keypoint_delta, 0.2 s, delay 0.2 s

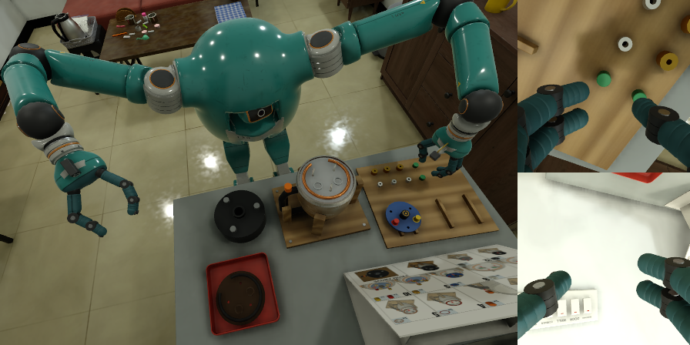R -336 462 205, 53 54 -66, 78 0 62, 50, tips 0 -34 146, 12 33 147, -12 33 147. L 431 699 431, 0 100 1, -56 -1 83, 33, tips 0 30 146, 12 -19 147, -12 -19 147. Base. Camera 784, -9 84 53, 99 11 0

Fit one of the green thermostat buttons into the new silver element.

R500500500504500503497500497t500500500i500500500m500500500 L500534501508500486492499510t500490499i500507499m500507499
